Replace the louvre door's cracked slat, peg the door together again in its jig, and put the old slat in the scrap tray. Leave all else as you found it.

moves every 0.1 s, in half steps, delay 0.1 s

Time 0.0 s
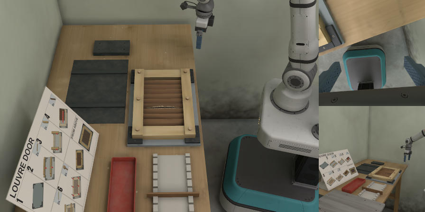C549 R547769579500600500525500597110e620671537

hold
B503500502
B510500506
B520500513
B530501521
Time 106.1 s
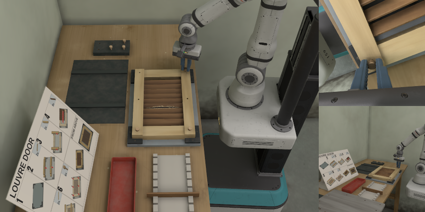C549 R529785549499600500407500538014e599667529

R500498500500596500500
R500496500500596500500
R498496499500596500500
R498496499500594500500
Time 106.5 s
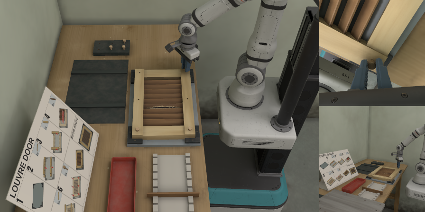C549 R529785549499600500451500587014e599667529

R499498502500594500500
R499498502500596500500
R499498502500596500500
R500498500500596500500
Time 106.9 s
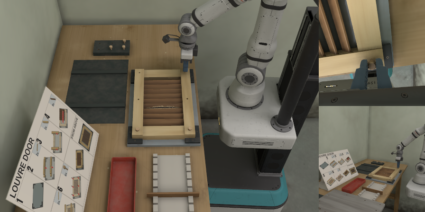C549 R529785549500600500515500599014e599667529

R500498500500596500500
R500498500500596500500
R500498500500596500500
R501498498500596500500
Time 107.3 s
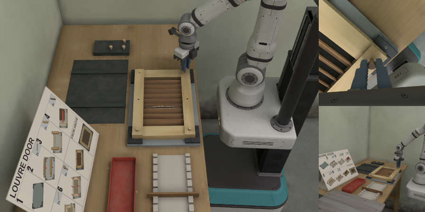C549 R529784549500600501573499569014e598667529

R501500498500596500500
R501500498500596500500
R500500500499592502500
R500500500499576502500
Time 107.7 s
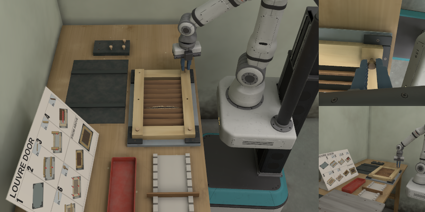C549 R529784548501600501600499509014e599667529

R500500500500558500500
R501500498500532500500
hold
hold
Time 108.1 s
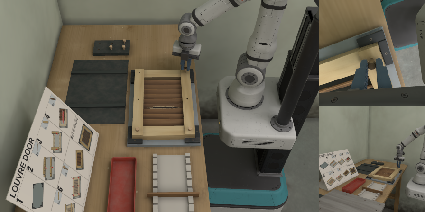C549 R529784548500600501597500475014e599667529

hold
R500498500498484499500
R500498500500464500500
R500496500500440500500
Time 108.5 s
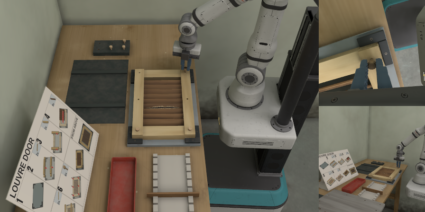C549 R529784548500600500598500481014e599667529

R500496500500422500500
R498496499500414500500
R498496499500412500500
R500496500500412500500
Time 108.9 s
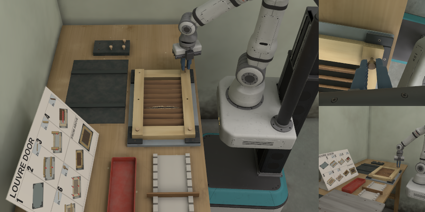C549 R529783548500600501594500534014e600667529

R502498501500412500500
R500498500500414500500
R500496500501414498500
R499496502501412498500
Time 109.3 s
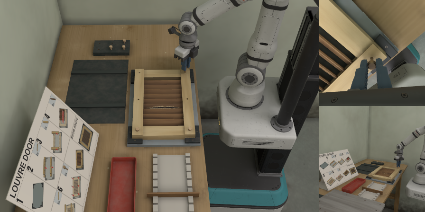C549 R529783548499600500558500582014e600667529

R499496502500414500500
R498496499500430500500
R498496499500448500500
R500498500500472500500
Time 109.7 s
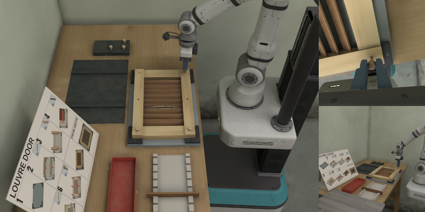C549 R529782549500600500508500600014e600667529

hold
R500500500500498500500
hold
hold
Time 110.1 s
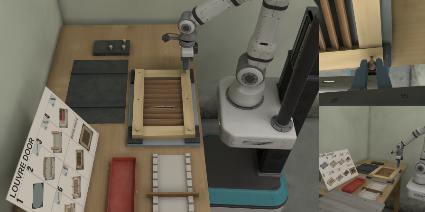C549 R529782549500600500499500600014e600667529

R502492501
R502484499
R501474498
R498470499
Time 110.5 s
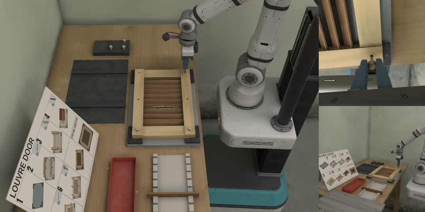C549 R529780548500600500499500600014e602668529

R489472509
R476478518
R456488531
R438496543
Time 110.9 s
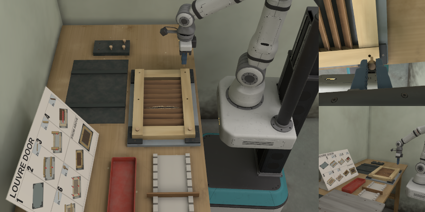C549 R526775551500600500499500600014e603668528

R426500550
R416502553
R413504559
R412506563
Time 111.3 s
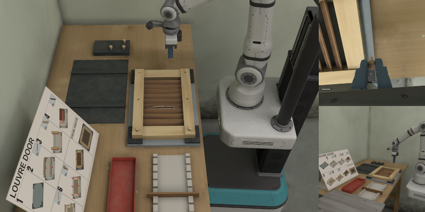C549 R511775561500600500499500600014e587668533

R414504563
R414502561
R412500561
R409500558
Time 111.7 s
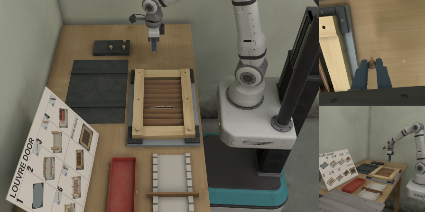C549 R493776573500600500499500600014e569671541

R408502553
R411504552
R412506554
R412504556
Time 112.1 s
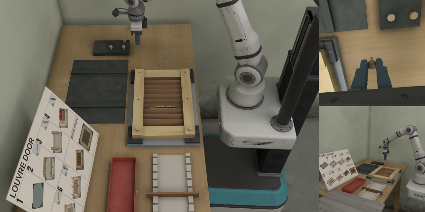C549 R475776584501600500499500600014e553678549

R412502556
R414500555
R423500551
R433502548
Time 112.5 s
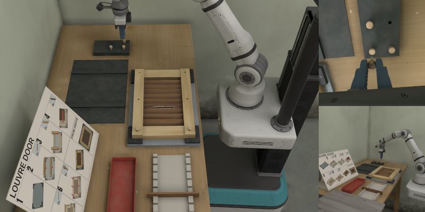C549 R457776595500600500499500600014e539688557

R443502540
R452504532
R467508522
R479512515
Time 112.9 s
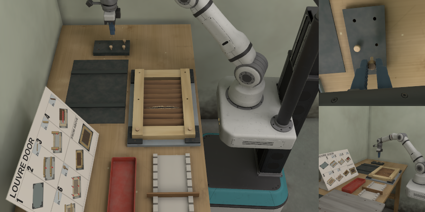C549 R446777603500600500499500600014e529699563

R491516510
R494520507
R499526504
R499528502
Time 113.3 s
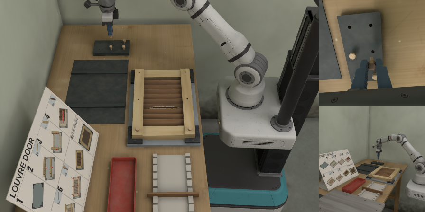C549 R444781605500600500499500600014e526703565

R502522501
R502516501
hold
hold
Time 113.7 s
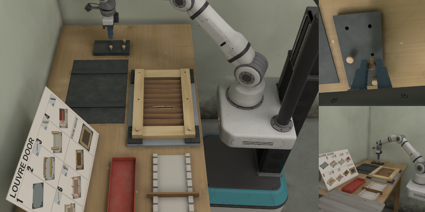C549 R444785605500600500499500600014e525704565

R500500500
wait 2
R499504502
R498508501
R499512502
R500510500
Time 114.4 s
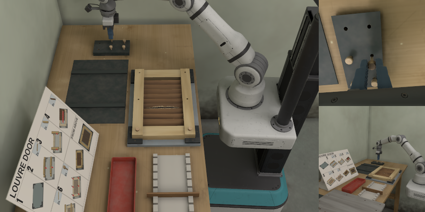C549 R444786605500600500499500600014e524704565

R502510501
R500510500
R501512498
R501512498
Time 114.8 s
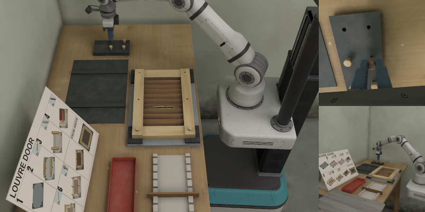C549 R444788606500600500499500600014e524705566

R502514499
R501514498
hold
hold
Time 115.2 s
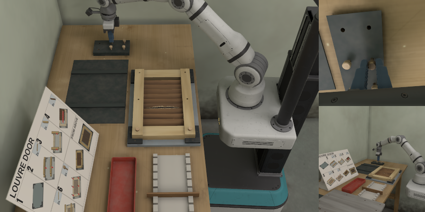C549 R444791605500600500499500600014e524705566

hold
R500500500499500502514
R500500500499500502513
hold
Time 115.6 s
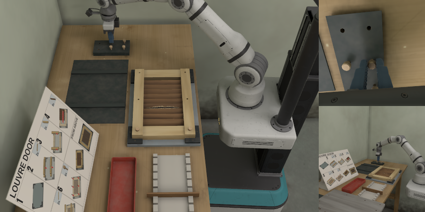C549 R444791605499600500499500600020e524705566

hold
hold
hold
hold
